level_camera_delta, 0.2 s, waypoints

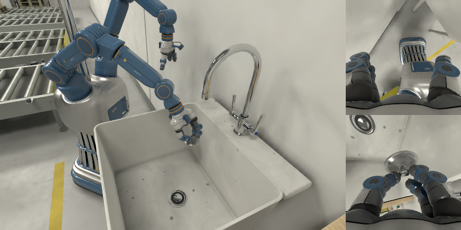R 83 510 564, 50 82 -26, 74 -26 62, 11, tips 0 -16 115, 16 19 118, -15 15 116. L -26 362 993, 0 100 0, -37 0 -93, 115, tips 0 72 116, 15 -71 117, -15 -71 117. Camera 1361, 1 59 81, 100 -1 0

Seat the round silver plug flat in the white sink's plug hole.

R469577446501521499489t500502499i498494497m500500500
